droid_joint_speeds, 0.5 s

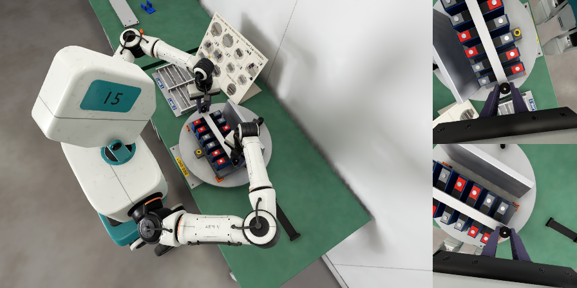R joints 121 40 -112 106 -68 83 46, 432 -177 179, 0 0 -100, 25 -97 0, 29. L joints 107 29 -95 95 -75 92 -44, 464 112 179, 0 0 -100, -95 32 0, 28. Torso joints 320. Base. Camera 106 -384 1096, 30 31 -90, 81 -59 6

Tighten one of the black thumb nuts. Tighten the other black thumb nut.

[0.17, -0.08, -0.24, -0.01, 0.12, -0.14, 2.01, 0.86, -0.12, 0.01, 0.16, 0.00, -0.09, 0.10, -2.06, 0.86, 0.002, 0.000, 0.000, 0.000]
